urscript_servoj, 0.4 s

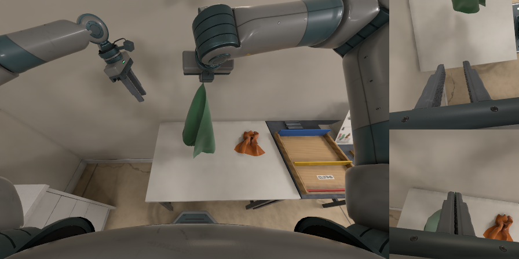R joints 107 22 -86 128 -115 99 102, 583 -31 561, 70 2 -71, 2 -100 0, 2. L joints 98 50 -90 99 105 -84 -39, 618 243 453, 1 -26 -97, -100 -2 -1, 36. Torso joints 938. Base. Head 0 52. Camera 132 2 828, 61 0 -79, 0 -100 0
servoj([1.8726, 0.3808, -1.5079, 2.2351, -2.0039, 1.7280, 1.7879]) # right
rq_move(251) # right
servoj([1.7181, 0.8650, -1.5682, 1.7344, 1.8380, -1.4593, -0.6783]) # left
rq_move(183) # left
set_torso([0.938])
set_base([0.000, 0.000, 0.0000])
set_head([-0.0011, 0.9072])

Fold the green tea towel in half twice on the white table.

servoj([1.8730, 0.3804, -1.5075, 2.2346, -2.0031, 1.7288, 1.7890]) # right
rq_move(254) # right
set_head([0.0001, 0.9071])
